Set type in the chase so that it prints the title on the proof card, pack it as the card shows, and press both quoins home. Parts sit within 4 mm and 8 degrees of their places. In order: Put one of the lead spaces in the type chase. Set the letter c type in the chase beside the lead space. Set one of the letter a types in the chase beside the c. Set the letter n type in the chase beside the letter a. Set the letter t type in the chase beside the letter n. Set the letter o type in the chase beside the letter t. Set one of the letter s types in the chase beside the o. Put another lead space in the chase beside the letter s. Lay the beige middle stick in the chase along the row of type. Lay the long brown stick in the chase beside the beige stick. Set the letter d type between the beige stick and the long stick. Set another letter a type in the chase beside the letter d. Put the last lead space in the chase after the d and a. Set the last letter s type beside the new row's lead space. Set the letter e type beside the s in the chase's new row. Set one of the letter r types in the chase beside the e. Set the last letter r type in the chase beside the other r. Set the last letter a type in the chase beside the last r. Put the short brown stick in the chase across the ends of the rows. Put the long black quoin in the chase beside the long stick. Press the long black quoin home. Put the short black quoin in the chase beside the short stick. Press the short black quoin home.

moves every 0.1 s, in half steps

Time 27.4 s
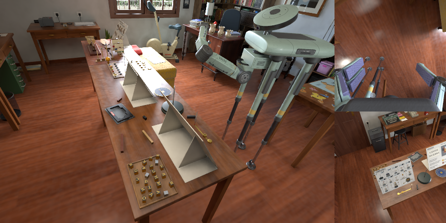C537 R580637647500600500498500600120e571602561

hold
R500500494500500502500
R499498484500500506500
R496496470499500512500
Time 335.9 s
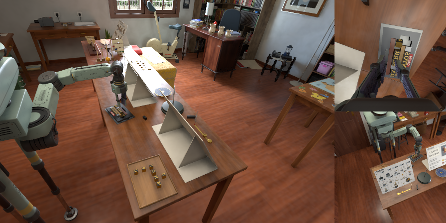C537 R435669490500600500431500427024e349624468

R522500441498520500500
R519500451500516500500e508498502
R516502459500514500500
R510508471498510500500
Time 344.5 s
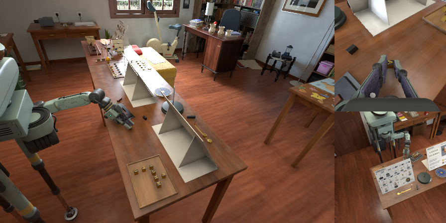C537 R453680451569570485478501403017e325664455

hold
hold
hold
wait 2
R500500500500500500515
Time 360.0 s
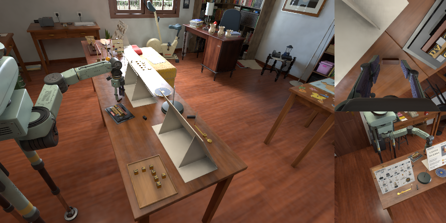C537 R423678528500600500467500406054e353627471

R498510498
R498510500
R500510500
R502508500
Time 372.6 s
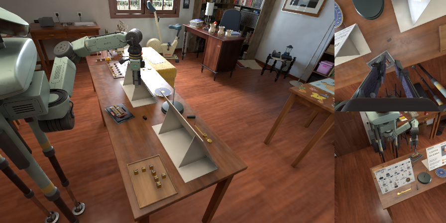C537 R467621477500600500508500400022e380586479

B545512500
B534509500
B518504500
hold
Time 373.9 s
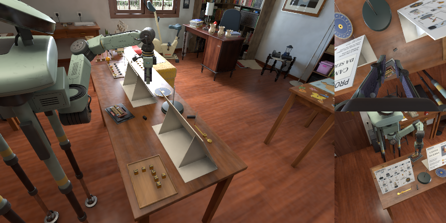C537 R480621486500600500508500400022e393586489

R534502500
R546502499
R556502499e552492501
R566502498
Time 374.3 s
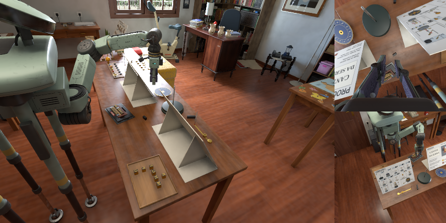C537 R489622486500600500508500400022e402585489

R574502499
R586504499500502500500
R596504498e591500488
R600510498
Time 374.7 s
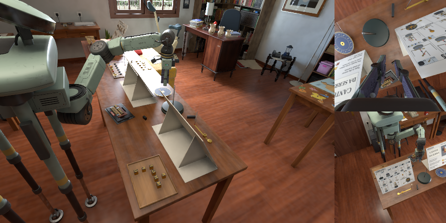C537 R507623486499600499507499400022e420585488

R604514498502500498500
R600526500e593518476
R600534502
R598538502
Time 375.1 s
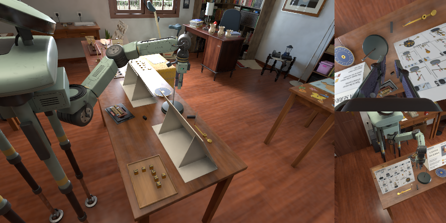C537 R528627486499600499508499400022e441589483

R600540502
R592544500e587528457
R584548501
R562560500
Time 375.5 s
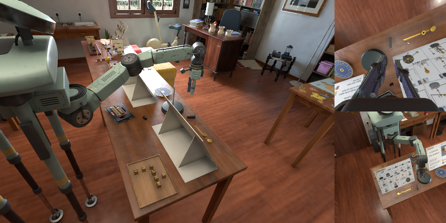C537 R545635485499600499507499400022e461595473

R538574502
R518580503
R506580502e491532521
R500574500
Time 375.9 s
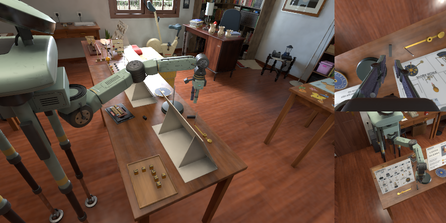C537 R552650486500600500507500400022e464604474

R498566502
R498556500
R498550500
R500540500e496514506
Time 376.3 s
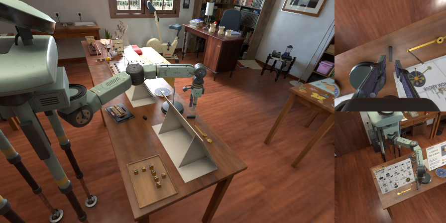C537 R552665486500600500507500400022e463610477

R500532500
R500522500
R500516500
hold
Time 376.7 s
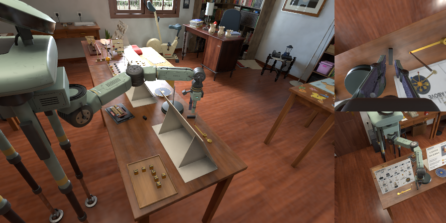C537 R552670486500600500507500400022e462612478

R500502500
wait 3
R500502500
R500504500
R500508500
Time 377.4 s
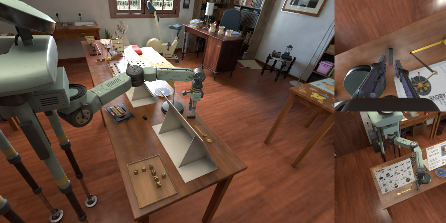C537 R552671486500600500507500400022e462612478

R500512500
R500512498
R500512498
R500512498
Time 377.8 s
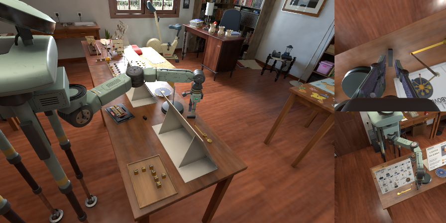C537 R552673485500600500507500400022e462613478

R500512500
R500512500
R500512500
R500512500
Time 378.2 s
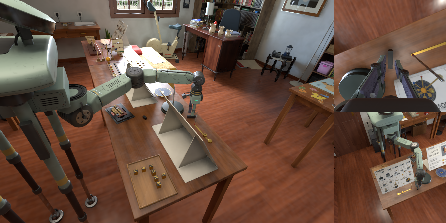C537 R552676485500600500507500400022e462615478

R500512500
R500512500
R500512500
R500512500
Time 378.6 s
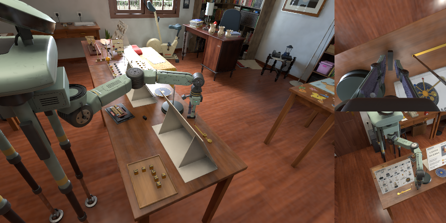C537 R552678485500600500507500400022e462616479

R500510500
R500508500
R500508500
R500506500
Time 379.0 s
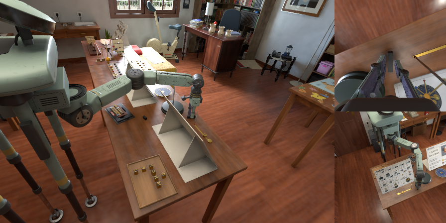C537 R552680485500600500507500400022e462617479

R500504500
R500502500
hold
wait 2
R500500500500500500487
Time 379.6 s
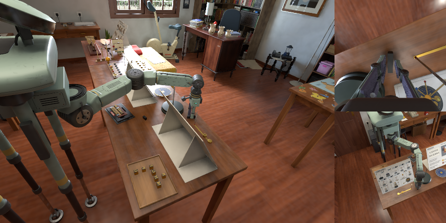C537 R552681485500600500507500400022e462617479

hold
hold
hold
hold
